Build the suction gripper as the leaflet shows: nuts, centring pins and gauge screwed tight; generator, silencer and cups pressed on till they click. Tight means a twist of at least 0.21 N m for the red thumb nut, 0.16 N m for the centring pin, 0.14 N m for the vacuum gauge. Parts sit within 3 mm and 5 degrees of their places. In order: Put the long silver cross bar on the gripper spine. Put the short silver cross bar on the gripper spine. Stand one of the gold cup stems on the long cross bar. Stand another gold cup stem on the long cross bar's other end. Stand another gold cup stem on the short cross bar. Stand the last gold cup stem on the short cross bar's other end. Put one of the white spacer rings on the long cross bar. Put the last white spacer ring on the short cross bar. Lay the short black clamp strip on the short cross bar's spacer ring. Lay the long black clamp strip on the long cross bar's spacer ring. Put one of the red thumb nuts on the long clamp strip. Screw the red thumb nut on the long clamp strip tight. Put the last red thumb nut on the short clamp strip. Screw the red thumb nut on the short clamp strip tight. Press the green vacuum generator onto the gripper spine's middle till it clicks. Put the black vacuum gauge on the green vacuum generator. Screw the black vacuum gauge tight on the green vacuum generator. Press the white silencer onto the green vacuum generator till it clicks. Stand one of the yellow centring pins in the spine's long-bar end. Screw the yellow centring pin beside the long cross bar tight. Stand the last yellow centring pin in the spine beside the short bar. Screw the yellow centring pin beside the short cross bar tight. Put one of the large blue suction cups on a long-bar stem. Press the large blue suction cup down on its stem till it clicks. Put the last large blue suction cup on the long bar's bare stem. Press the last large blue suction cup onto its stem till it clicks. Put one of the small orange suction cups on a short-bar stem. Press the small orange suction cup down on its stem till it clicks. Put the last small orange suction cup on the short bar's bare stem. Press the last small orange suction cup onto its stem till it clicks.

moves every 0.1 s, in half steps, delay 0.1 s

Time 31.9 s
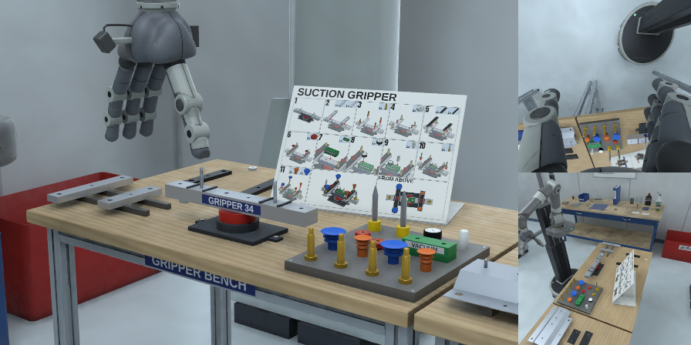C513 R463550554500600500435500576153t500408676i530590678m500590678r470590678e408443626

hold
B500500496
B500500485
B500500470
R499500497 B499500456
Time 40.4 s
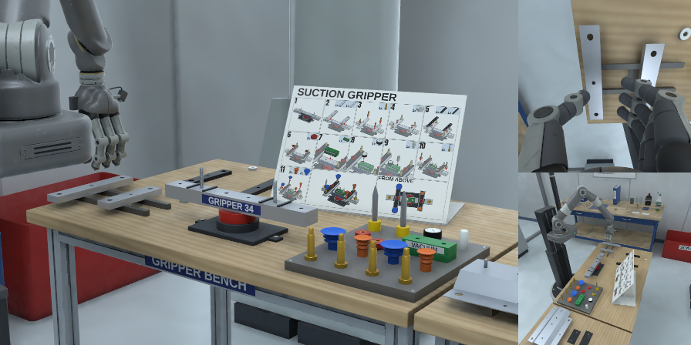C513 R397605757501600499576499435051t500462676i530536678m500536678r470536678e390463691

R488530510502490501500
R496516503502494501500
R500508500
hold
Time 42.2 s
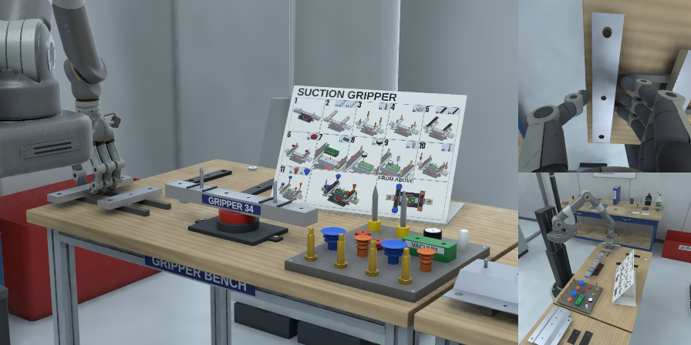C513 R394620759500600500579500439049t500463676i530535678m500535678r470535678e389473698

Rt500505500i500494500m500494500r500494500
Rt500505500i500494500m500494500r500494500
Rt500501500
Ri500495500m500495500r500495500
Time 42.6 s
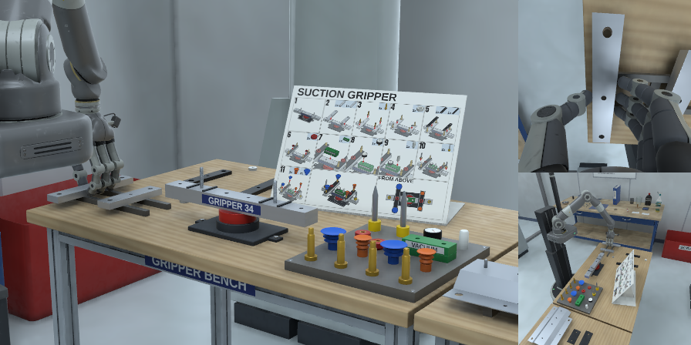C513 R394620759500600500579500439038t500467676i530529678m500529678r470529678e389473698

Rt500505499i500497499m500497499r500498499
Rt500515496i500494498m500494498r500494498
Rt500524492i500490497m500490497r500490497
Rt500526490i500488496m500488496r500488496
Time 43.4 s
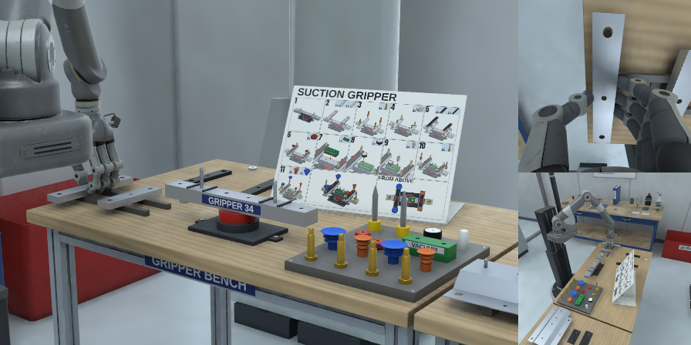C513 R394620759500600500579500439034t500470676i530527678m500527678r470527678e389473698

R514456489
R538442472
R561438452
R577440442
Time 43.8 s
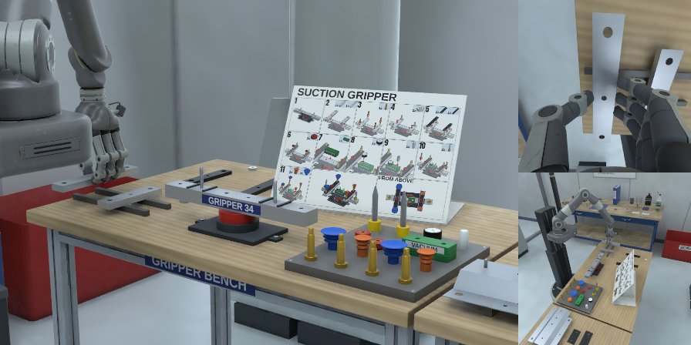C513 R402609753500600500579500439034t500470676i530527678m500527678r470527678e393463691

R585446435
R587452431
R589456432
R589458432
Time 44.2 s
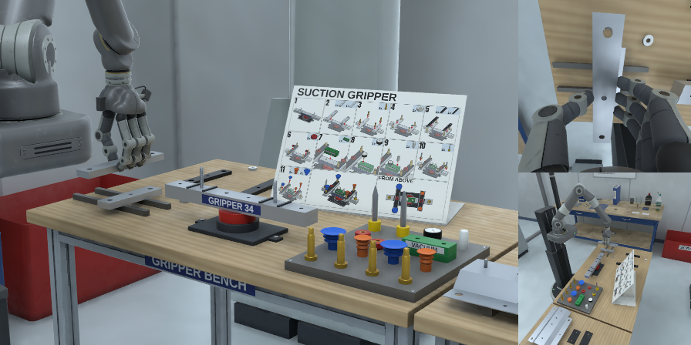C513 R421598738500600501579500439034t500470676i530527678m500527678r470527678e403452678

R589458432
R589458432e539470448
R590460430e536474449
R590462430e528478451
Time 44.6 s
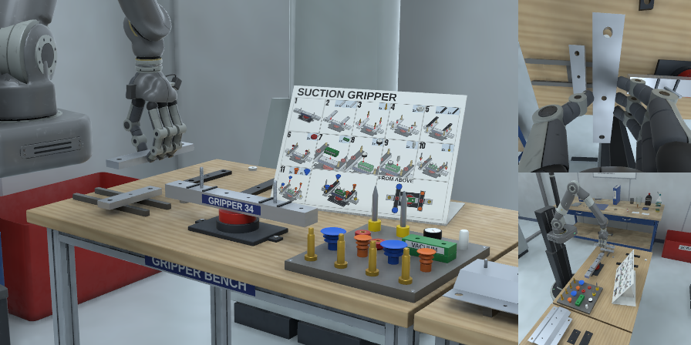C513 R441590723500600501579500439034t500470676i530527678m500527678r470527678e411445666

R590466430498500499500e526482455
R588472434e527488462
R580482436e525494472
R561498452e522500486
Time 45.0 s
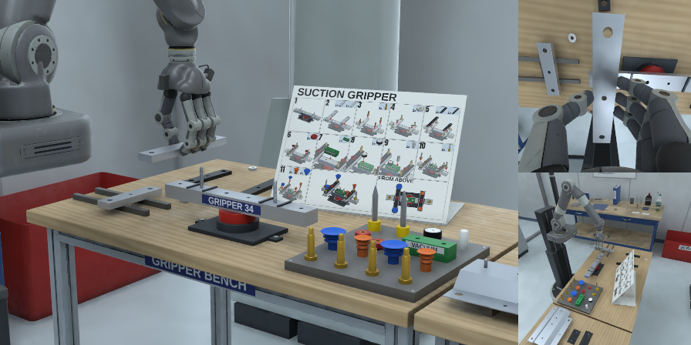C513 R461584707500600500579500439034t500470676i530527678m500527678r470527678e417442657

R542510469e521506499
R521514484e515508505
R508512493e508506506
R501504498499500497500e503504504
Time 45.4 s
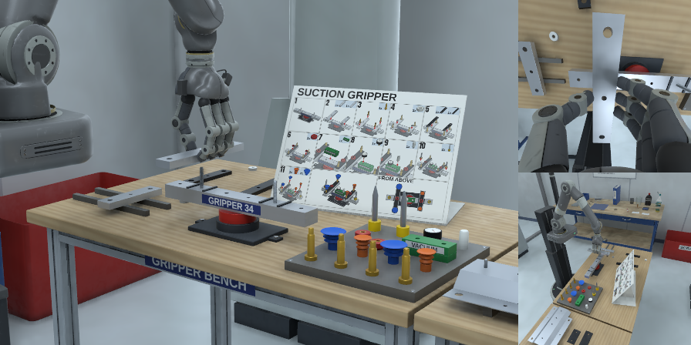C513 R466587703500600500579500439034t500470676i530527678m500527678r470527678e421443657

hold
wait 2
R500498500
hold
hold
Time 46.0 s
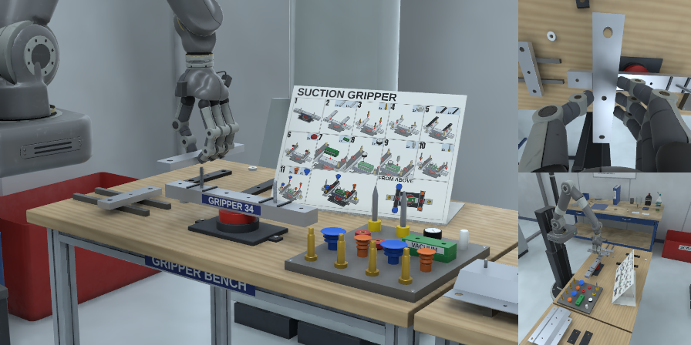C513 R466587703501600499579499439034t500470676i530527678m500527678r470527678e421443657

R499504502
R498510504
R497512505
R496512505
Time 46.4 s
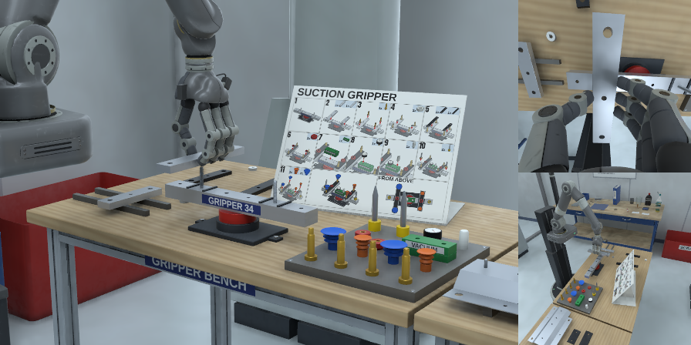C513 R466590704501600499579499439034t500470676i530527678m500527678r470527678e422444659

R497508501
R500506500501500498500
R500508500
R500508500
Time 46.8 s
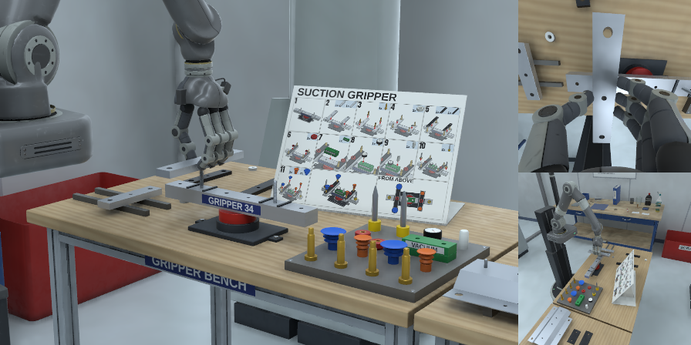C513 R466592704502600500579498439034t500470676i530527678m500527678r470527678e422445661

R500504500
hold
hold
R500516500
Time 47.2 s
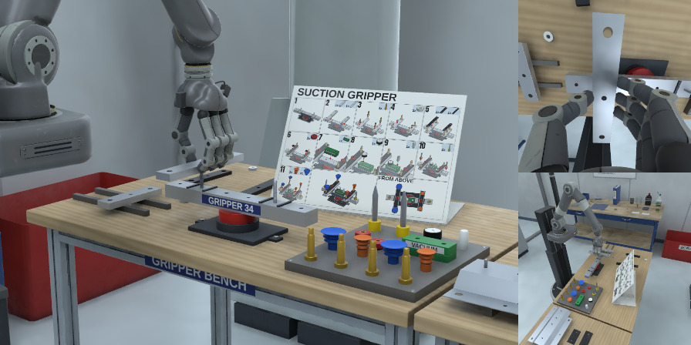C513 R466593704502600500579498439034t500470676i530527678m500527678r470527678e423445661

R500532500
R500538500
R501532498
R501524498
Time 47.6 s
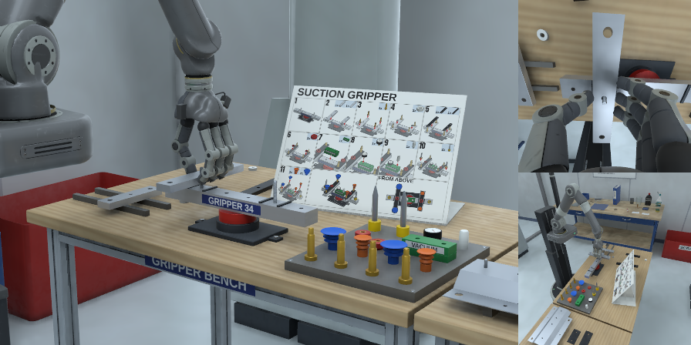C513 R466601704502600499579498439034t500470676i530527678m500527678r470527678e426449666

R498516499
R500508500
hold
hold
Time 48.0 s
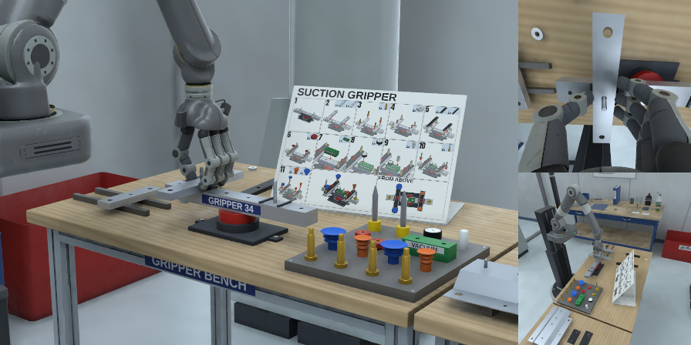C513 R466603704502600500579498439034t500469676i530527678m500527678r470527678e427451667

R498502499t500512496i500493498m500493498r500493498
Rt500501500i500499500m500499500r500499500
Rt500498500i500502500m500501500r500502500
Rt500498500i500503500m500503500r500503500
R500502500t500497500i500504500m500504500r500504500
Rt500493500i500508500m500508500r500507500
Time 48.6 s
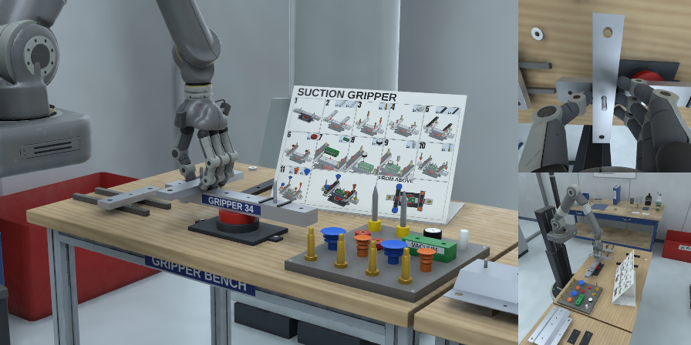C513 R466603704502600500579498439039t500467676i530529678m500529678r470529678e427451667

Rt500492500m500508500
Rt500491500i500505500m500505500r500505500
Rt500493500
Rt500495500
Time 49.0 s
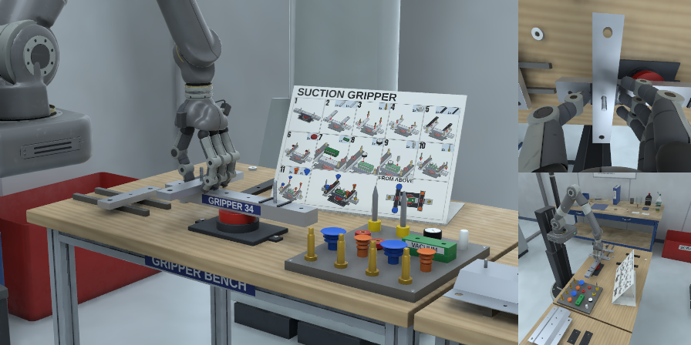C513 R466603704502600500579499439054t500459676i530537678m500536678r470536678e427451667

hold
hold
hold
R500478500t500500501
R494454504
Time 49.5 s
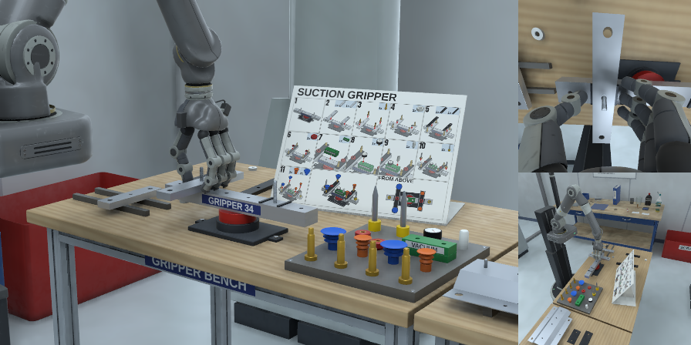C513 R466602704502600500579499439056t500457676i530537678m500536678r470536678e426450666

R473438520t500504500
R447436541
R425452559
R411472568499500502500
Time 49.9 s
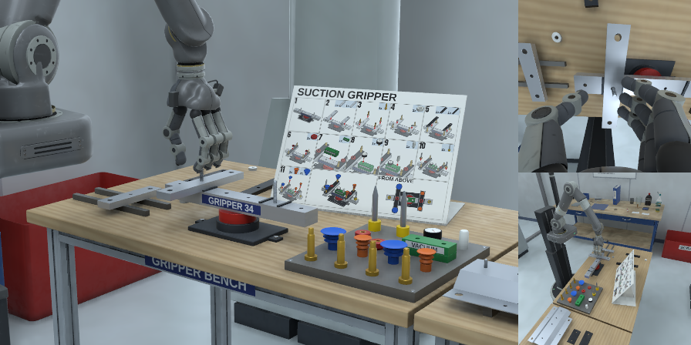C513 R458590710502600500579499439054t500460676i530537678m500536678r470537678e416444662

R408490571
R408502571
R408518571
R414536567501500503500
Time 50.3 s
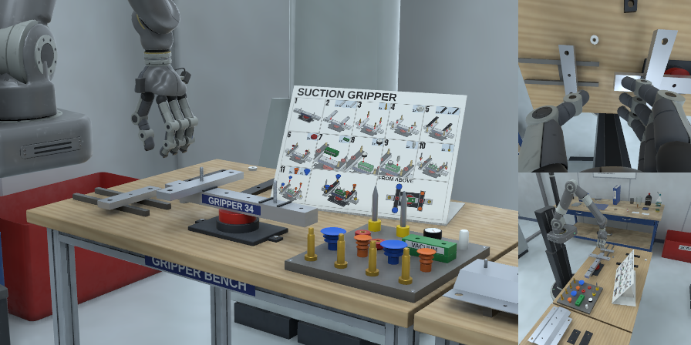C513 R435589728501600499579499439053t500460676i530537678m500536678r470537678e407446669

R426562555
R444580542
R468576525
R486562511
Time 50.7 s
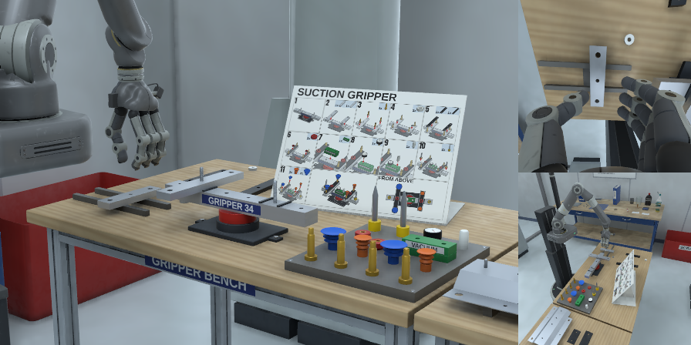C513 R422603738500600499579499439053t500460676i530537678m500536678r470537678e403456683

R496542503
R500524500
R501510498
hold
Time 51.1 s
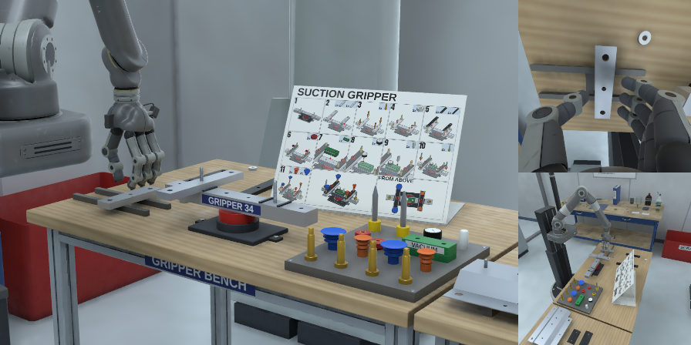C513 R421611738500600500579500439053t500460676i530537678m500536678r470537678e404460687

R503500499
hold
hold
hold
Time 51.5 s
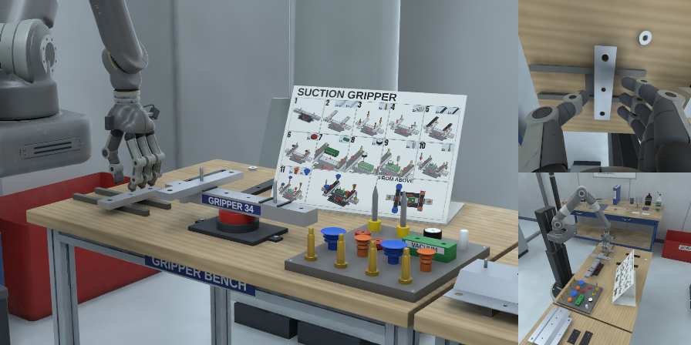C513 R421611738500600500579500439053t500460676i530537678m500536678r470537678e404460686

R500518500
R500538500
R502542501
R502534501
